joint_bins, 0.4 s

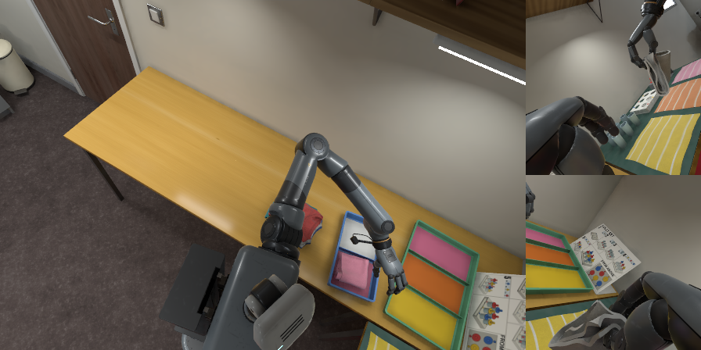R joints 15 15 -32 135 7 -87 21, 503 -41 1095, 24 11 -97, 88 41 26, 3, tips 15 39 122, 25 58 124, 6 59 124, -13 54 121. L joints -38 101 23 123 161 -23 -76, 472 262 1062, 30 -36 -88, -57 68 -47, 59, tips 17 -9 123, 27 -84 125, 6 -85 124, -16 -85 121. Torso joints 738. Base. Camera 7 -98 2115, -6 51 -86, 94 31 11

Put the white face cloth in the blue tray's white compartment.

129 128 129 127 129 129 128 0 128 128 128 128 128 128 128 128 128 128 128 128 134 130 121 126 131 128 126 157 128 128 128 128 128 128 128 128 128 128 128 128 128 136 129 167
